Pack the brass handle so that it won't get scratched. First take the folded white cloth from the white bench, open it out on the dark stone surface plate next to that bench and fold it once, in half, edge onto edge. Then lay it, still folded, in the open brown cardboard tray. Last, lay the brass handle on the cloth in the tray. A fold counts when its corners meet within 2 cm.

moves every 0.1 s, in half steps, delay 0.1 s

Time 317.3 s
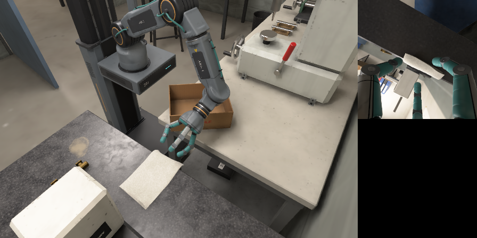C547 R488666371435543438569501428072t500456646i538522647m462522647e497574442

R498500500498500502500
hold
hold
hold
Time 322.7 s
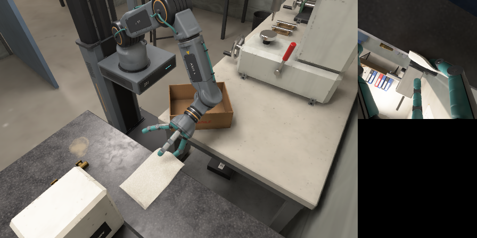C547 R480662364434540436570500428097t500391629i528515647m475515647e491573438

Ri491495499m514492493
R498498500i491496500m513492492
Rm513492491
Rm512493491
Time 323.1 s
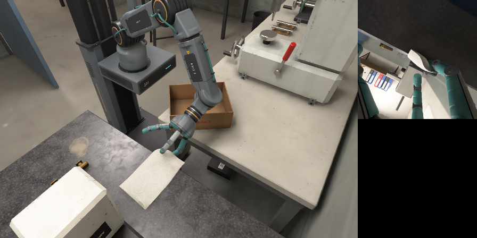C547 R480662364435541436570500428081t500391629i524512647m492505638e492572438

Rm512493490
Rm511494489
Rm510494488
Rm509495488
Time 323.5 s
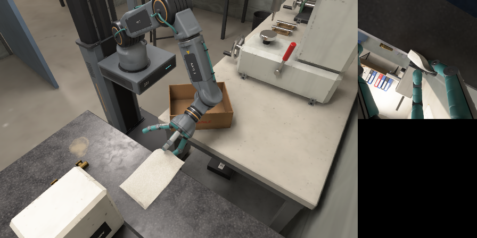C547 R480662364435541436570500428079t500391629i523512648m506496625e492572439

Rm508496491
hold
Ri499500500m495503508
Ri499500500m490505512
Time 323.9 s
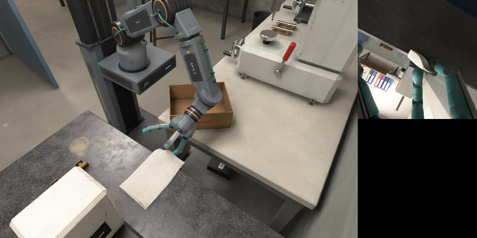C547 R480662364435541436570500428085t500391629i523512648m515492615e492572439

Ri499500500m490505512
Ri499500500m489506511
Rm488507510
Ri498499500m488507510
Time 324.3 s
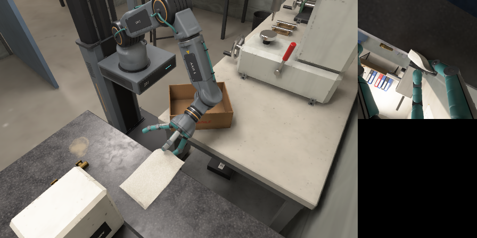C547 R480662364435541436570499428076t500391629i524512648m502499631e491572439

Ri497499500m487507509
Ri496499500m487508508
Rm486508507
Ri495499499m487508506
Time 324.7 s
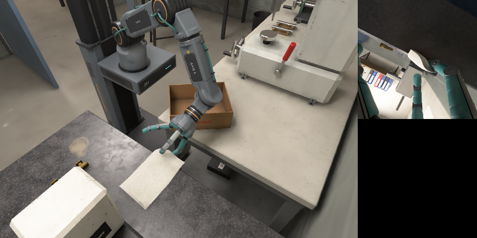C547 R480662364435541436570499428085t500391629i524512648m486508642e491572439

Ri495499499
hold
Ri494499498
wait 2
R495494497
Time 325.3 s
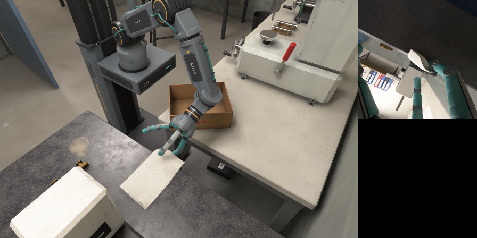C547 R480662364435541436570500428093t500391629i523512647m476514647e492572439

R497490496
R499486496i495500499
R499484496
R502488500i501501500
Ri504502500
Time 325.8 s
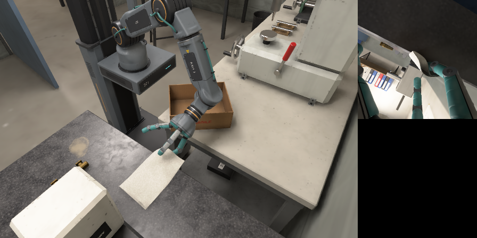C547 R480661363434540436570500428090t500391629i519512647m476514647e491572439

Ri505502500
hold
R498498500
hold
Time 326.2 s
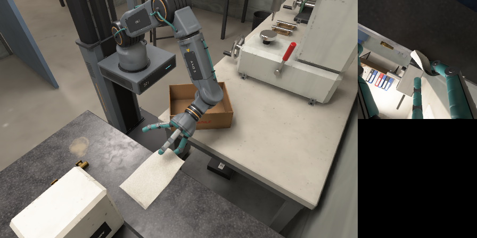C547 R480660363434540436569500428094t500391629i524514647m476514647e491571439

Ri493496501m507496501
Ri486492494m514491494
Ri486492493m514491493
Ri486492492m514492492
Ri487492491m513493491
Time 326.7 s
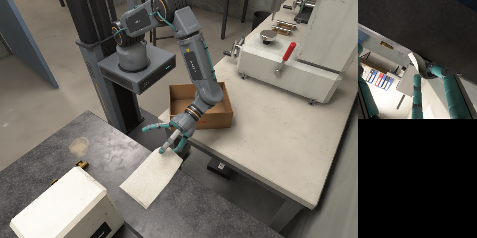C547 R480660363434540436570500428076t500391629i512507642m487507643e491571439

Ri487493491m513493491
Ri487494490m513494490
Ri486495490m514496490
Ri486496490m514497490
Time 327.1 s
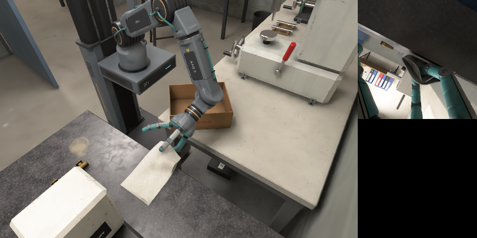C547 R480660363434540436570500428067t500391629i508500638m492500638e491571439

Ri486497490
Ri486497490m515498490
Ri486497490
Rm515498490
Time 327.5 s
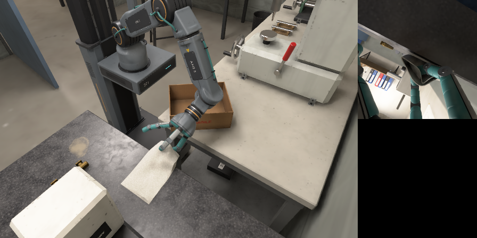C547 R480660363434540436570500428067t500391629i507499636m492498636e491571439

Ri486498490
hold
R500498500502500500500i486498490m515499490
R500486498507500495500
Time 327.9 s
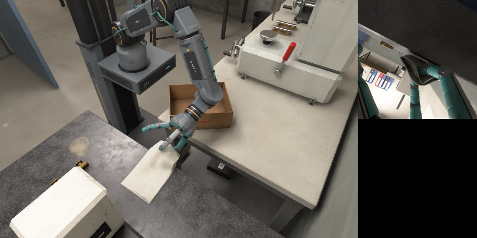C547 R480660363434540436570500428067t500391629i507498635m492497636e491571439

R499470494512500488500i486498490m515499490
R496454490519500481500m515499490
R496446488524500474500i486498490
R494442485528500471500m515499490
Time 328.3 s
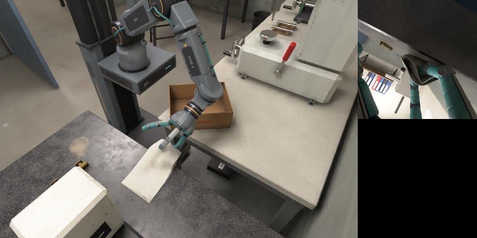C547 R480657362436547439569500428068t500391629i507497634m492497635e488567440

R494440485530502469500
R491438483529502467500i486499490
R491438481529502465500
R489438480531502463500m515500490
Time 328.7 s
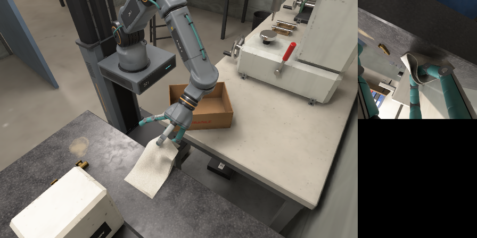C547 R480648360445566449569501427068t500391629i507497634m492496635e479557443

R487440480531504463500i486499490
R487440482531504463500
R487440484529504465500i486499490m515499490
R488440486529506465500
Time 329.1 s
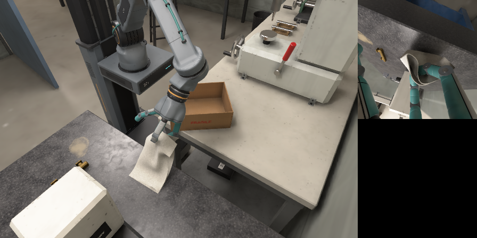C547 R478639357460583463567499426068t500391629i507497633m493496634e470552443

R488440488529506465500i486499490
R488442490529508465500
R489442494529508465500m515500490
R487444496529510467500i486499490
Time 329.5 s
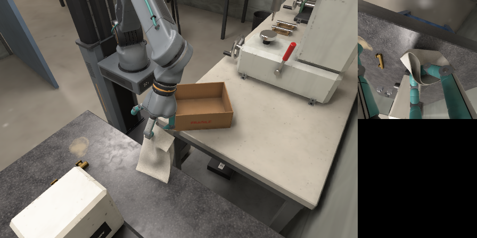C547 R477630356476595478564499423068t500391629i508497633m493496633e463552440

R488444498527510467500
R489450498524510472500i486499490m515499490
R492458499521508477500
R496474501514504484500i486499490
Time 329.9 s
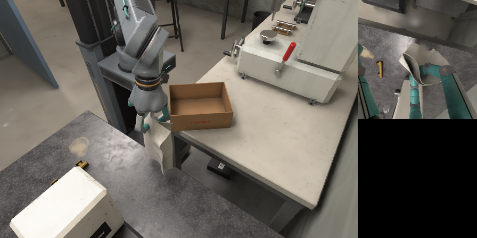C547 R475621355493600494559500419068t500391629i508497632m493496633e457555434

R496486501
Rm515500490
Ri486499490
hold
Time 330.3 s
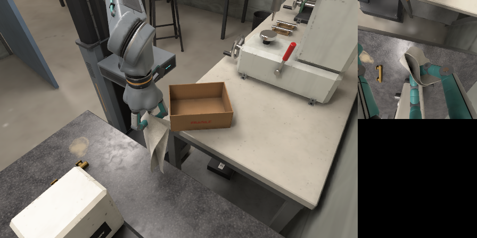C547 R475618355500600500558500418068t500391629i508497632m493496633e455558431

hold
Rm514499489
hold
hold
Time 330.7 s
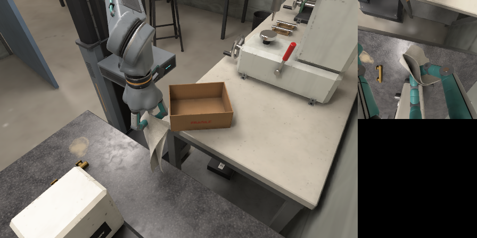C547 R475618355500600500558500418067t500391629i508497632m494496632e455558431

Rm514500490
Rm514500490
hold
hold
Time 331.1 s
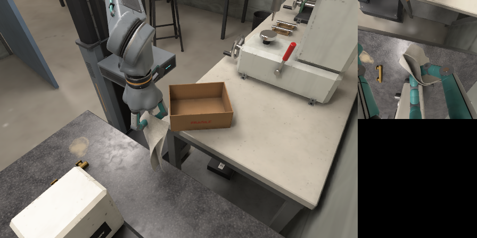C547 R475618355500600500558500418067t500391629i508497631m493496631e455558431

hold
Rm514500490
hold
hold
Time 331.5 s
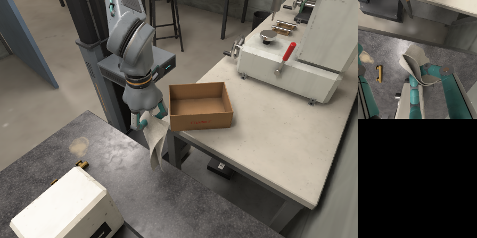C547 R475618355500600500558500418067t500391629i508497631m493496631e455558431

hold
hold
hold
hold
hold
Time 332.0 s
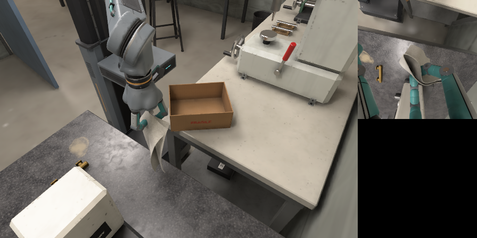C547 R475618355500600500558500418067t500391629i507497631m493496631e455558431

hold
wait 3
R513498528500506500500
R525498557500512500500
R538496585500516500500
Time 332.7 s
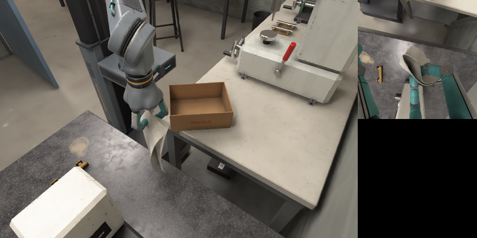C547 R476618357500600500556500417067t500391629i507497631m493496631e455557432

R542496601500520500500
R541498609500520500500
R540498613500522500500
R535500616500520500500
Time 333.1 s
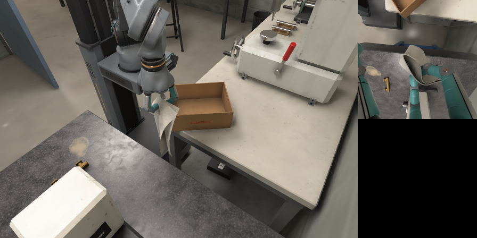C547 R482618373500600500547500412067t500391629i507497631m493496631e457546445

R529500619500520500500
R523500620500520500500
R519500621502520500500
R515500619502520500500
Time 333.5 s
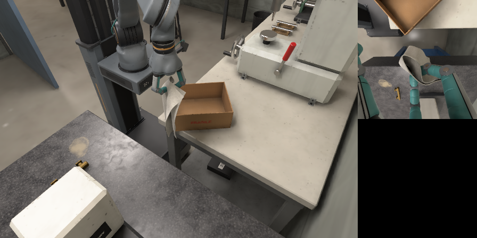C547 R487618392500600499537499407067t500391629i507497631m493496631e456536460

R513502619502518500500
R511502620502518500500
R511502620502518500500
R511502620502518500500
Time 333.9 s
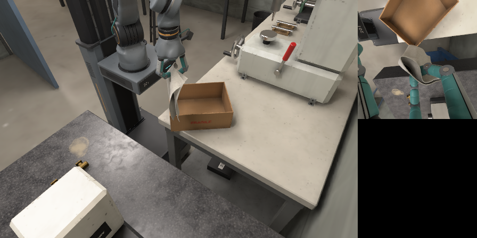C547 R490619412500600499527500404067t500391629i507497631m493496631e453530474

R511502618500518500500
R509502606500516500500
R508502588502514500500
R505500556
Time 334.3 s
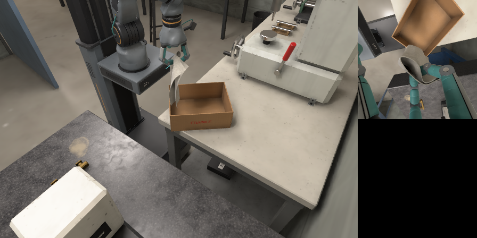C547 R491619431499600499517499401067t500391629i507497631m493496631e448526488

R502500528
hold
hold
hold
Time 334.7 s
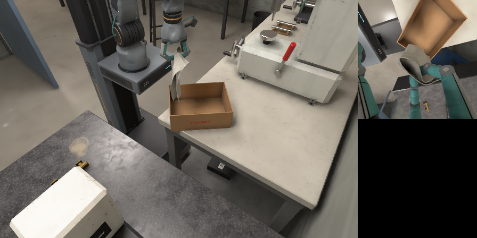C547 R492619436500600500514500401067t500391629i507497631m493496631e446526492

hold
hold
hold
hold
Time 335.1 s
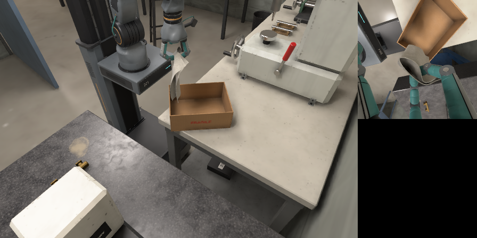C547 R492619436500600500514500401067t500391629i507497631m493496631e446526492

hold
Rt500509507
Rt500521515
Rt500516511
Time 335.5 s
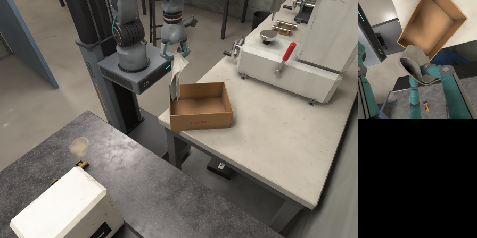C547 R492619436500600500514500401064t500396633i507497631m493496631e446526492

Rt500511507
Rt500508503
Rt500508503
Rt500505502
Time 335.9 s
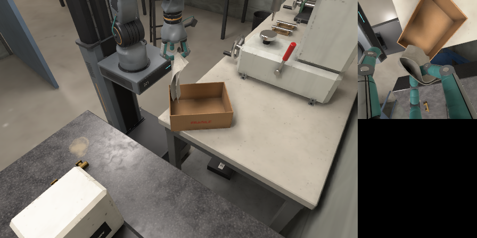C547 R492619436500600500514500401052t500414644i507497631m493496631e446526492

Rt500504501
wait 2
Rt500502500
R502514498500502500500
R505538495500504498500t500502500
R507564493500506498500
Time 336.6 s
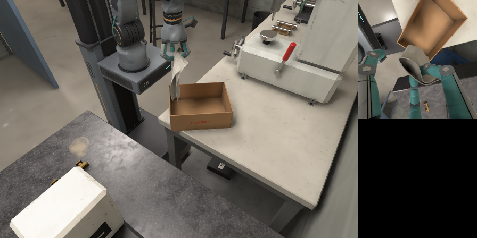C547 R492620436500600500514500401048t500420645i507497631m493496631e446526491

R507582493498506498500t500502500
R505588493
R503590495
R500588498500502500500t500501500
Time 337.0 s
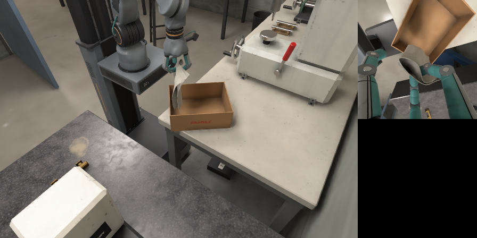C547 R493634435500600500511500401046t500422645i507497631m493496631e451527486

R500588500
R506580501t500502500
R520568501t500504500
R535556503t500504501
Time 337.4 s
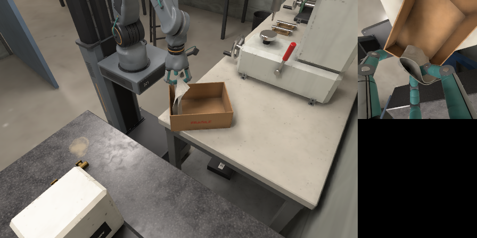C547 R494648435500600500510500401045t500424645i507497631m493496631e457530479

R545548503t500503500
R551546502t500502500
R551544502
R551546502t500501500
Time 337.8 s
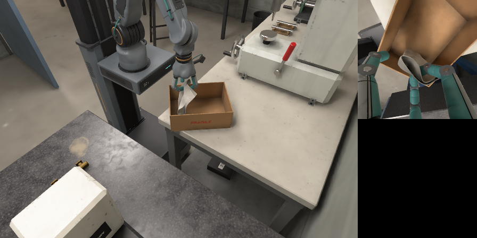C547 R501656435500600500510500401042t500428645i507497631m493496631e465533473

R551546502t500502500
R551548502t500503500
R549550502t500503500
R547550503t500503500
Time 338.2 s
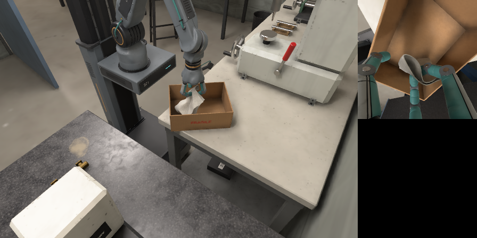C547 R510664435500600500510500401041t500431646i507497631m493496631e474538468

R547550503
R545548503
R543546503t500500499
R541544502t500501499
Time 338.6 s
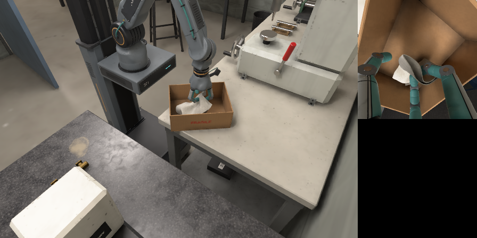C547 R517673436500600500510500401039t500434646i507497631m493496631e482544465

R537542502t500503500
R537542502t500504500
R535540503
R533538501
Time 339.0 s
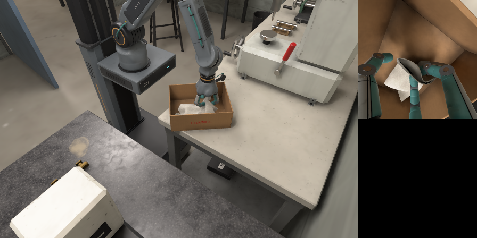C547 R524680436500600500510500401037t500437645i507497631m493496631e489550462

R533536501t500501499
R527530502
Rt500501499
Rt500502499
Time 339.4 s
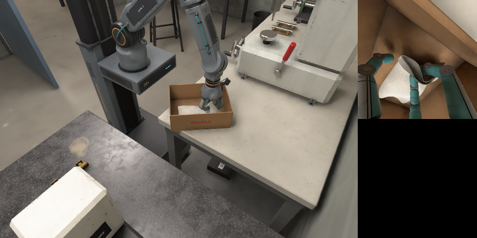C547 R529686436500600500510500401036t500438644i507497631m493496631e495556461

Rt500502500
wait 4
R498498500t500499500
hold
hold
Ri490501500m510502500
Ri509512508m496510507
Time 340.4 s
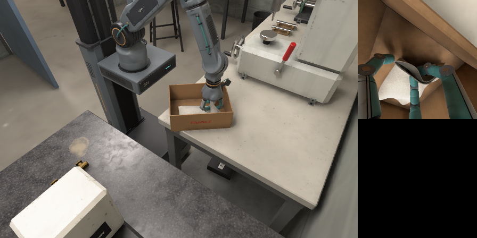C547 R530686436500600500510500401035t500440644i507497631m493496631e496556460

Ri510512508m496510507
Ri512511507m494508506
Ri513509506m495504505
Ri511507505m495503504
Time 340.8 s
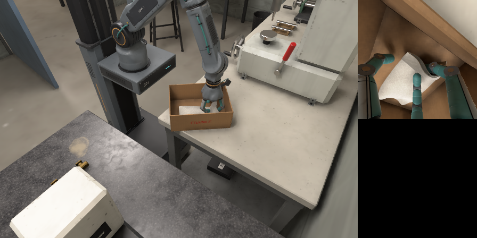C547 R530686436500600500510500401045t500440644i516509640m489506639e496556460

Rt500495501i509505504m496503504
Rt500493502i505503503m496503504
Rt500497502m497502503
Rt500496501
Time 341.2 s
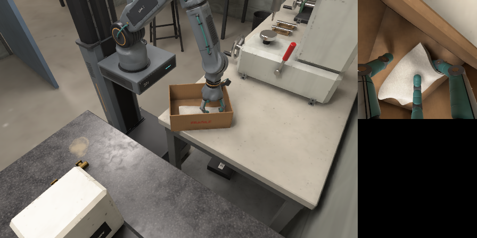C547 R530686436500600500510500401062t500435646i528516646m484509645e496556460

Rt500496500
Rt500496500
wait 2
R505482503500500498500
R511466504499500496500
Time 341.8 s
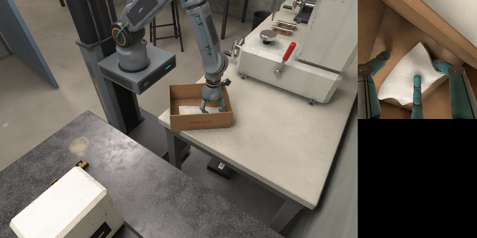C547 R530686436500600500510500401067t500430646i529517647m482510646e496556460

R513448504501500492500
R511434502500500488500
R510424500502500486500
R510414500502500486500
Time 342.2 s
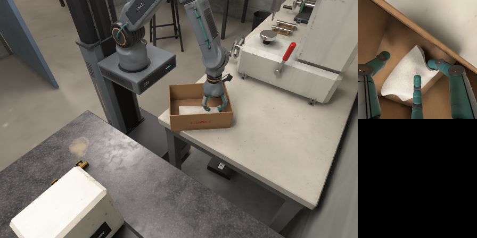C547 R532679437504600500510499401067t500430646i529517647m482510646e492552463

R512404502502500486500
R514394502502500486500
R516390501500500486500
R516390501500500486500
